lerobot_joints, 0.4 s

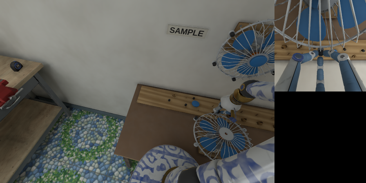R joints 62 32 41 112 -30 35 -62, 480 -211 915, 20 -2 -98, 53 84 9, 12, tips 0 -14 146, 14 9 146, -10 6 145. Torso joints 529. Base. Camera 14 168 1547, 61 14 -78, 23 -97 0
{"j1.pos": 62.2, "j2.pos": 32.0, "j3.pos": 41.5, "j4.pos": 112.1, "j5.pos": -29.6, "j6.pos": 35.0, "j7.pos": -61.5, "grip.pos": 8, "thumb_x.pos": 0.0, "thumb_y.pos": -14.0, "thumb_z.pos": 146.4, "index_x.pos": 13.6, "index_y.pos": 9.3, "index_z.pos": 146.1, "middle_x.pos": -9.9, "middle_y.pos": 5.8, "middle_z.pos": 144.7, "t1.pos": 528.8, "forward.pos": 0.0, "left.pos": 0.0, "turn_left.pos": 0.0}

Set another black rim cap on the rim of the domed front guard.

{"j1.pos": 62.3, "j2.pos": 31.9, "j3.pos": 41.5, "j4.pos": 112.3, "j5.pos": -29.7, "j6.pos": 34.8, "j7.pos": -61.6, "grip.pos": 10, "thumb_x.pos": 0.0, "thumb_y.pos": -15.0, "thumb_z.pos": 146.4, "index_x.pos": 15.0, "index_y.pos": 9.7, "index_z.pos": 146.2, "middle_x.pos": -11.4, "middle_y.pos": 6.8, "middle_z.pos": 144.7, "t1.pos": 528.8, "forward.pos": 0.0, "left.pos": 0.1, "turn_left.pos": 0.0}
